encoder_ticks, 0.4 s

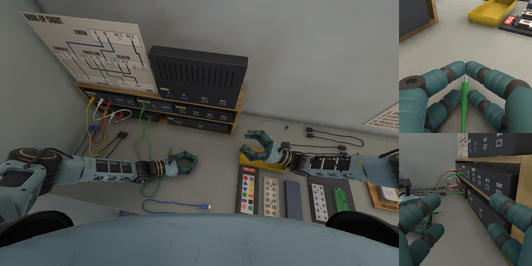R joints 52 55 -121 76 44 72 102, 407 -186 944, 41 91 9, 91 -41 0, 50, tips 19 -33 131, 19 33 131, -19 33 131, -19 -33 131. L joints 45 38 -115 79 -130 -33 -93, 368 27 827, 32 -89 -33, -94 -33 0, 0, tips 19 6 130, 19 -6 130, -19 -11 132, -19 10 131. Torso joints 836. Base. Head 0 60. Camera 119 -1 1518, 49 0 -87, 0 -100 0
2638,2669,672,2909,2548,2864,3207,50,19,-33,131,19,33,131,-19,33,131,-19,-33,131,2557,2475,736,2950,572,1675,995,0,19,6,130,19,-6,130,-19,-11,132,-19,10,131,836,0,0,2048,2049,2734

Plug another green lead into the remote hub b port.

2638,2669,672,2909,2548,2864,3207,50,19,-33,132,19,33,131,-19,34,131,-19,-33,131,2574,2484,711,3002,554,1695,1005,0,19,2,128,19,0,127,-19,-1,128,-19,2,128,835,0,0,2048,2048,2734
